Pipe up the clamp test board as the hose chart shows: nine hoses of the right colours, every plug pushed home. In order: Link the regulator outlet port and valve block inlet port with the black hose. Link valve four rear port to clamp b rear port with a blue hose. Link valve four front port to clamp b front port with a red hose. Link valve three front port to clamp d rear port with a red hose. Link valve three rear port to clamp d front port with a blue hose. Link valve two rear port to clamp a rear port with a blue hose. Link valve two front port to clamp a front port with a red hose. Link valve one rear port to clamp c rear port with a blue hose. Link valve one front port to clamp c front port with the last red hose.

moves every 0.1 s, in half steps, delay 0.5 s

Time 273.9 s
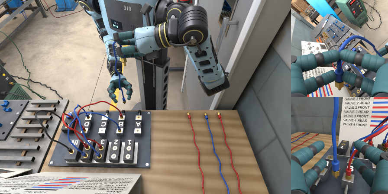C550 R462648376525503403403500475046t518468631i519531631m481531631r481469631e428636503 L474571356410539521542560568000t519507609i519493607m481488609r481511608e556615364

hold
hold
hold
hold
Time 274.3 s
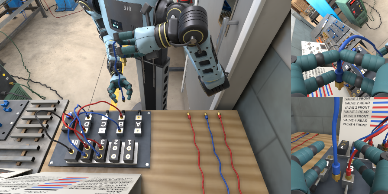C550 R462648376525503403403500475046t518468631i519531631m481531631r481469631e428636503 L474571356410539521542560568000t519507609i519493607m481488609r481511608e556615364

hold
R505500506t500504500i500496500m500496500r500504500
R511502508t500505500i500495500m500495500r500505500
Rt500505500i500495500m500495500r500505500
